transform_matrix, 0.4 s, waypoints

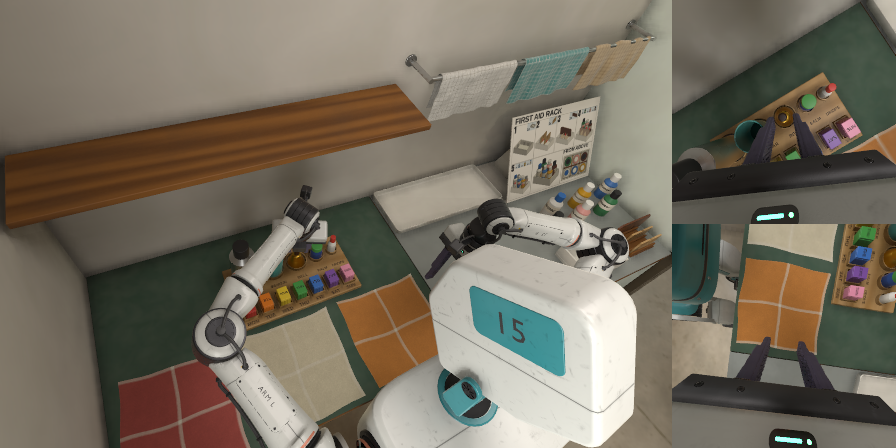R 324 -207 911, 1 21 -98, 100 -4 0, 50. L 595 56 867, 29 -14 -94, -42 -91 0, 34. Base. Camera 39 354 1792, 50 -37 -79, -47 -88 12
right matrix: 0.034 0.999 0.009 0.324 0.977 -0.035 0.210 -0.207 0.210 0.002 -0.978 0.911; gripper: 0.050
left matrix: 0.856 -0.424 0.294 0.595 -0.399 -0.906 -0.142 0.056 0.327 0.004 -0.945 0.867; gripper: 0.034
base: 0.000 0.000 0.000

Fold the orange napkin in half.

right matrix: 0.034 0.999 0.009 0.324 0.977 -0.036 0.210 -0.207 0.210 0.002 -0.978 0.911
left matrix: 0.784 -0.565 0.257 0.544 -0.537 -0.825 -0.175 0.052 0.311 -0.001 -0.950 0.897; gripper: 0.042
